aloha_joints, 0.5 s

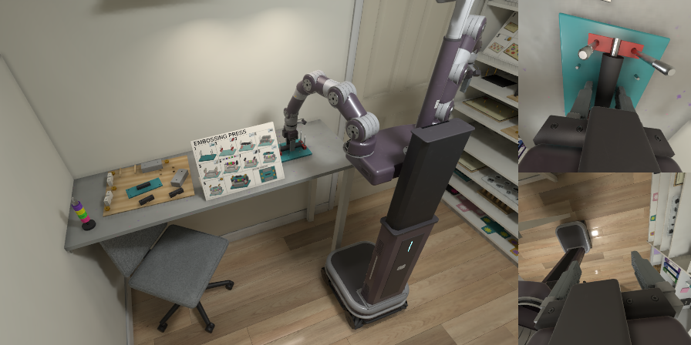R joints 59 11 0 117 0 52 -59, 231 -471 329, 0 0 -100, 0 -100 0, 94. L joints 16 53 24 74 0 29 74, 496 311 38, 0 0 -100, 100 0 0, 44. Torso joints 903. Base. Camera -843 912 1094, 73 -22 -65, -33 -94 -5
[0.274, 0.927, 0.421, 1.288, 0.001, 0.500, 1.298, 0.47, 1.030, 0.188, 0.000, 2.042, 0.000, 0.912, -1.030, 1.00, 0.903, 0.000, 0.000, 0.000]

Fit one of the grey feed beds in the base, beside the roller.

[0.274, 0.855, 0.415, 1.331, 0.001, 0.536, 1.298, 0.47, 1.030, 0.188, -0.001, 2.042, 0.000, 0.912, -1.030, 1.00, 0.903, 0.000, 0.000, 0.000]
